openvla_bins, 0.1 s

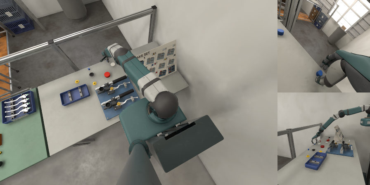R -322 -332 1112, 0 38 93, -56 -76 31, 31, tips 15 24 125, 24 70 125, 7 71 125. Base. Head -25 68. Camera 934, 0 -37 -93

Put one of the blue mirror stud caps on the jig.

128 129 130 128 128 128 84 128 128 128 128 128 128 128 128 128 128 128 128 128 128
